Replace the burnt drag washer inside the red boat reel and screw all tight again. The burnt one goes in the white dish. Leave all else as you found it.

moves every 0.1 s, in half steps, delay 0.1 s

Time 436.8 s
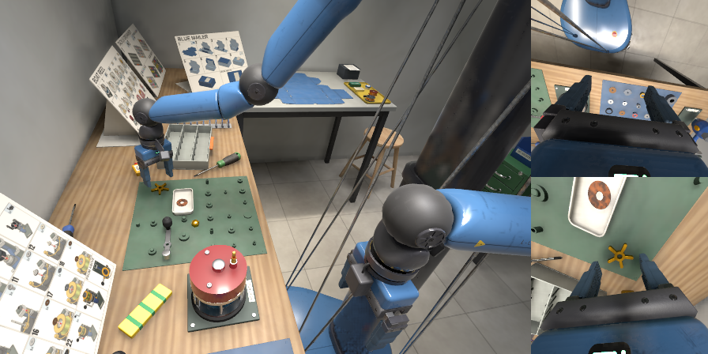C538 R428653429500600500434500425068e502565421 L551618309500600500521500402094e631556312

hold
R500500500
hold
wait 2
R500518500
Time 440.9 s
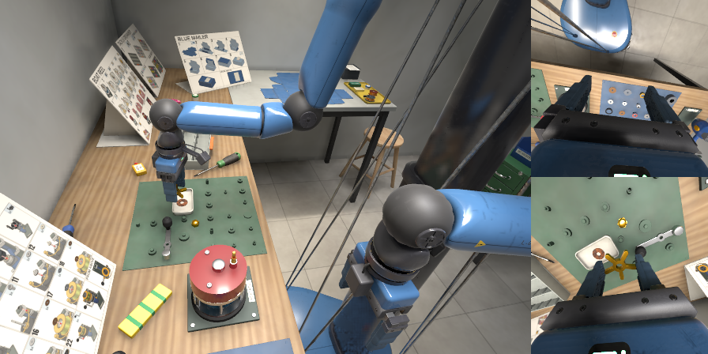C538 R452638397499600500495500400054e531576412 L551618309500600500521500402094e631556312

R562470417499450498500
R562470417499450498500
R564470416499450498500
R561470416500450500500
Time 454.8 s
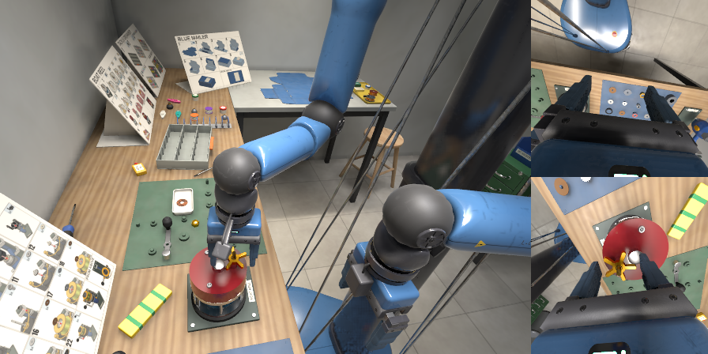C538 R495630340500600500401500486069e541577405 L551618309500600500521500402094e631556312

R500498500500392500500
R500500500500392500500
R500500500500392500500
R501500502500392500500
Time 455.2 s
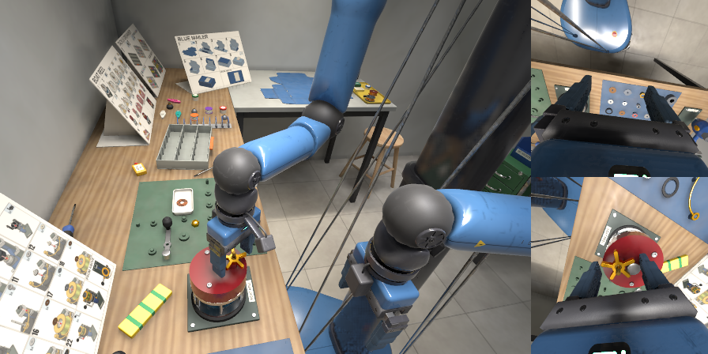C538 R495630340500600500443500418069e541577405 L551618309500600500521500402094e631556312

R501500502500392500500
R500500500500392500500
R500500500500392500500
R500500500501392502500
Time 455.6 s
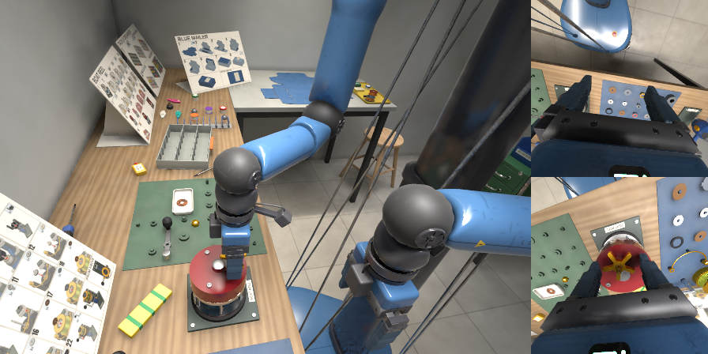C538 R495630340500600500532500405069e542577406 L551618309500600500521500402094e631556312

R500498500501392502500
R500498500500392500500
R500500500502392499500
R500500500502392499500
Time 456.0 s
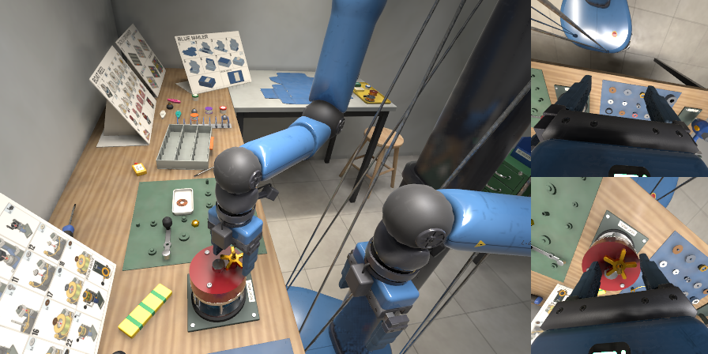C538 R495630340500600500587500450069e542577406 L551618309500600500521500402094e631556312

R500500500500392500500
R500500500500392500500
R500500500500392500500
R500498500500392500500
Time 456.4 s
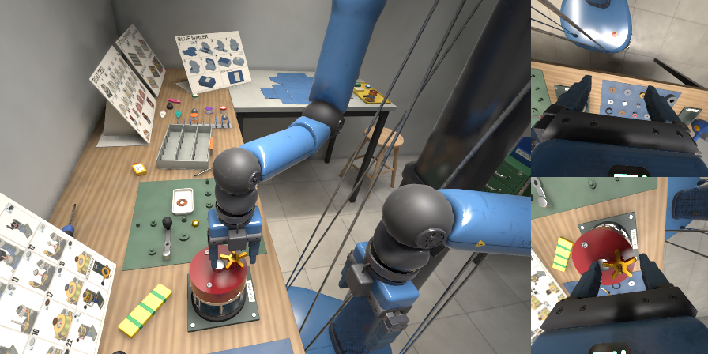C538 R495630340500600500595500530069e541577405 L551618309500600500521500402094e631556312

R500500500500392500500
R500500500500392500500
R500500500500392500500
R500498500500390500500
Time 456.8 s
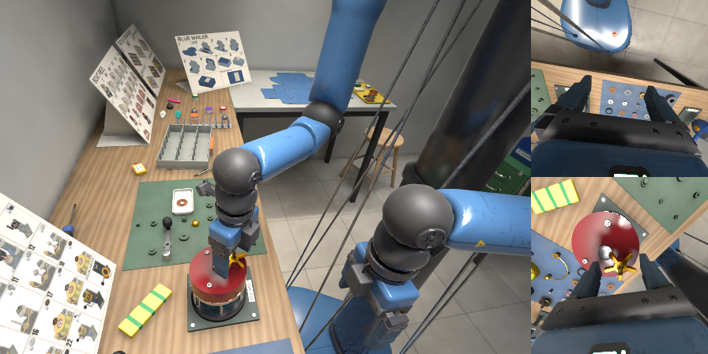C538 R495630340500600500543500590069e541577405 L551618309500600500521500402094e631556312

R500500500500392500500
R500500500500398500500
R500500500500422500500
R500498500498450501500
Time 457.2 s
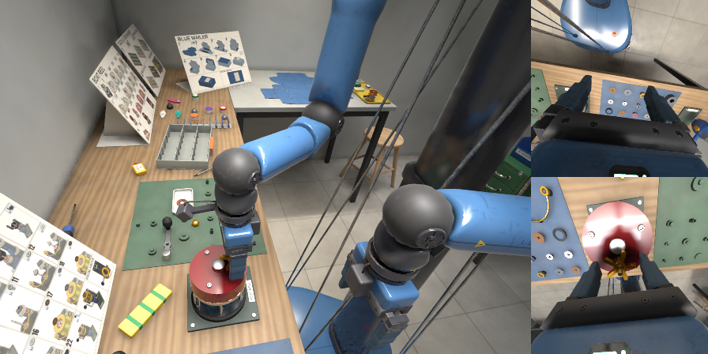C538 R495630340500600500466500594069e541577405 L551618309500600500521500402094e631556312

R500500500498476501500
hold
hold
R500498500500502500460
R500498500500500500460
